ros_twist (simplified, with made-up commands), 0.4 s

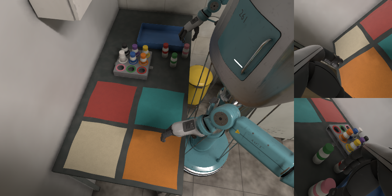R 85 -408 144, 0 0 -100, 100 -2 0, 44, tips 15 17 124, 21 76 125, 4 77 126. L 334 171 203, 1 0 -100, -98 19 0, 96, tips 15 12 123, 21 -106 124, 4 -106 125. Base. Camera 506 400 885, -11 -53 -84, -98 21 0

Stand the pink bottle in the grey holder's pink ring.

right_twist: {linear: {x: -0.007, y: 0.000, z: -0.038}, angular: {x: 0.00, y: 0.00, z: 0.00}}
right_gripper: {position: 0.044}
right_thumb: {thumb_x: 0.000, thumb_y: 0.000, thumb_z: 0.000}
right_index: {index_x: 0.000, index_y: 0.000, index_z: 0.000}
right_middle: {middle_x: 0.000, middle_y: 0.000, middle_z: 0.000}
left_twist: {linear: {x: 0.000, y: 0.000, z: 0.000}, angular: {x: 0.00, y: 0.00, z: 0.00}}
left_gripper: {position: 0.096}
left_thumb: {thumb_x: 0.000, thumb_y: 0.000, thumb_z: 0.000}
left_index: {index_x: 0.000, index_y: 0.000, index_z: 0.000}
left_middle: {middle_x: 0.000, middle_y: 0.000, middle_z: 0.000}
cmd_vel: {linear: {x: 0.000, y: 0.000}, angular: {z: 0.000}}
